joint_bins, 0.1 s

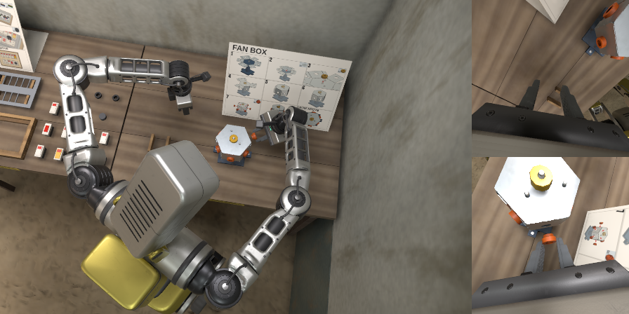R joints 81 7 -92 42 -64 79 -121, 537 0 98, -24 42 -88, 50 82 26, 25. L joints 111 52 -115 104 -80 79 8, 440 250 172, 0 0 -100, -64 -77 0, 42. Torso joints 438. Base. Camera 54 -214 1353, 28 17 -95, 61 -79 4

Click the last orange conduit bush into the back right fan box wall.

128 129 128 133 127 126 132 0 128 128 128 128 128 128 128 97 128 128 128 128
